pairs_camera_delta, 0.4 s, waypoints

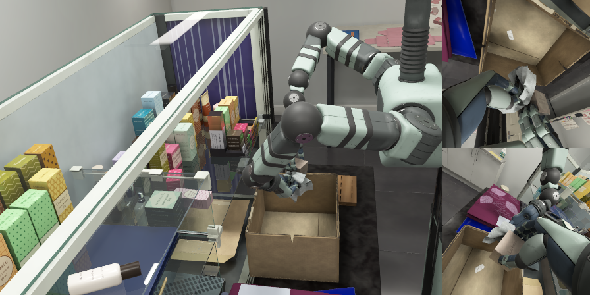R 239 50 1407, 27 92 27, -55 38 -75, 49, tips 13 7 104, 18 69 106, 3 69 105, -10 69 102. L 213 94 1392, 55 -42 72, -36 -90 -25, 0, tips 7 -40 102, 18 -38 104, 3 -47 109, -10 -38 103. Base. Camera 1093, -11 -88 -46

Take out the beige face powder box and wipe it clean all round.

R: position x=+0 y=+0 z=+0 rotation rx=-0.1 ry=+0.1 rz=-0.1 grip=-15 thumb thumb_x=+1 thumb_y=+35 thumb_z=-8 index index_x=-1 index_y=-20 index_z=-3 middle middle_x=+1 middle_y=-11 middle_z=-3 ring ring_x=+1 ring_y=-3 ring_z=-1 | L: position x=-1 y=+0 z=-1 rotation rx=+0.2 ry=+0.1 rz=+0.1 thumb thumb_x=+9 thumb_y=-24 thumb_z=-13 index index_x=-2 index_y=+15 index_z=-8 middle middle_x=+2 middle_y=+17 middle_z=-10 ring ring_x=+0 ring_y=+0 ring_z=+0 | base forward=+0 left=+0 turn_left=+0.0
